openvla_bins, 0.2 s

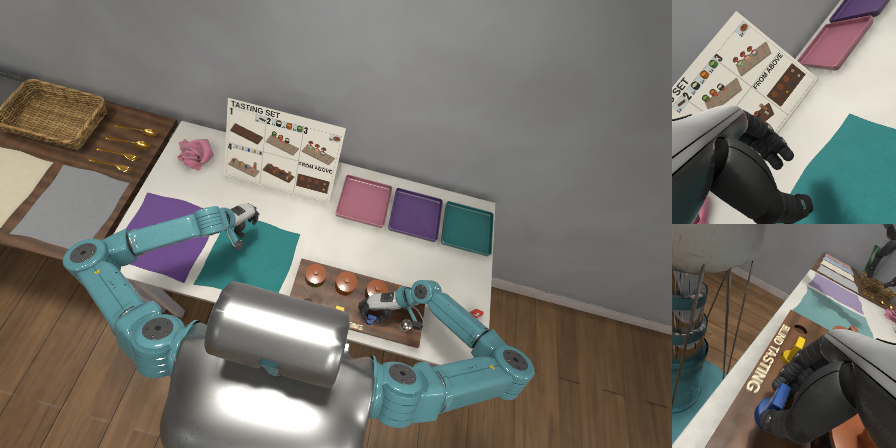R 114 300 1182, -20 67 72, -95 -32 2, 24, tips 16 27 124, 21 66 126, 4 66 125. L -281 10 1171, -10 45 89, -49 75 -44, 41, tips 15 -19 124, 21 -74 125, 4 -75 125. Base. Camera 2051, 10 -45 -89

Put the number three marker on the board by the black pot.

128 129 130 126 127 128 22 128 128 128 128 128 128 128 128 128 128 128 128 128 128 128 107 128 128 128 128 128 128 128 128 128 128 128 128
